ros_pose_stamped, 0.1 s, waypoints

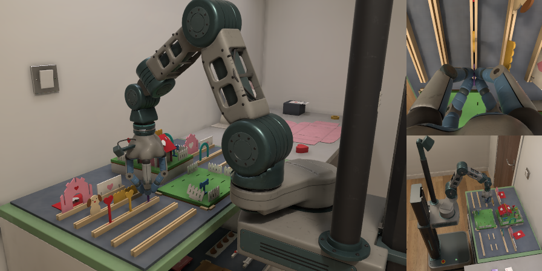R 475 119 68, 0 0 -100, 70 -71 0, 9, tips 0 -14 158, 13 0 159, 0 14 159, -14 0 159. Base. Camera -152 761 470, 54 -80 -27, -83 -56 0
pose: {position: {x: 0.4752, y: 0.1195, z: 0.0684}, orientation: {x: 0.926, y: 0.379, z: 0.000, w: 0.000}}
gripper: {position: 0.0088}
thumb: {thumb_x: 0.0000, thumb_y: -0.0139, thumb_z: 0.1579}
index: {index_x: 0.0131, index_y: 0.0000, index_z: 0.1587}
middle: {middle_x: 0.0000, middle_y: 0.0139, middle_z: 0.1586}
ring: {ring_x: -0.0139, ring_y: 0.0000, ring_z: 0.1587}
base: {forward: 0.0000, left: 0.0000, turn_left: 0.000}

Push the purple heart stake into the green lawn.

pose: {position: {x: 0.4748, y: 0.1194, z: 0.0796}, orientation: {x: 0.924, y: 0.382, z: 0.000, w: 0.000}}
gripper: {position: 0.0000}
thumb: {thumb_x: 0.0000, thumb_y: 0.0014, thumb_z: 0.1498}
index: {index_x: -0.0067, index_y: 0.0000, index_z: 0.1450}
middle: {middle_x: 0.0000, middle_y: -0.0102, middle_z: 0.1442}
ring: {ring_x: 0.0083, ring_y: 0.0000, ring_z: 0.1447}
base: {forward: 0.0008, left: 0.0000, turn_left: 0.000}
